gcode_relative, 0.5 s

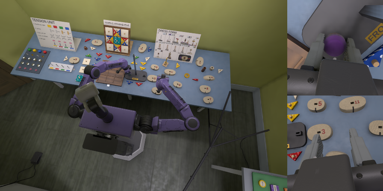R 515 -302 244, 71 1 -71, 2 -100 0, 50. L 610 37 35, 10 -16 -98, -86 -52 -1, 38. Base. Camera -95 -265 1331, 35 8 -93, 20 -98 -1

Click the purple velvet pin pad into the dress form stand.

T1 G91 G1 X0.6 Y-0.1 Z-0.4 A0.2 B0.2 C0.0 S49.9
T2 G91 G1 X-0.3 Y0.5 Z0.5 A-0.3 B0.0 C0.1 S58.3
